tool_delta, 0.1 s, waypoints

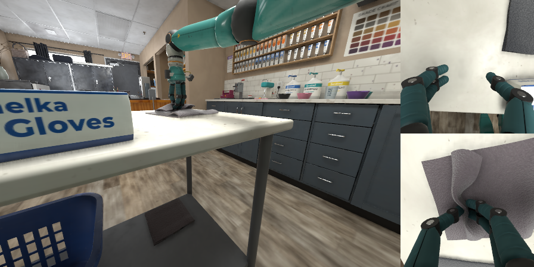R -100 24 575, -3 100 3, 66 4 -75, 1, tips 0 -13 146, 12 6 147, -12 6 146. L -471 -65 80, -17 95 24, 82 0 57, 70, tips 0 44 146, 12 -42 147, -12 -43 147. Head -34 14. Camera 907, 0 25 97, 100 0 0

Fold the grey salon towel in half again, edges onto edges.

R501493502511500500559t500472499i500532499m500532500 L500500499500500500499t500500500i500500500m500500500 E498500
